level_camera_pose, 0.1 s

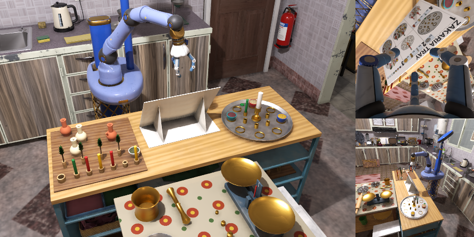R 26 810 1517, 14 99 -1, 61 -9 -78, 72, tips 0 -44 146, 38 22 147, -38 22 146. Base. Camera 1176, 0 59 81, 100 0 0
R506703629514599499561491422072t500500500i500500500m500500500 B500500500

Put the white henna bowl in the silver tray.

R498700620513599501563493422072
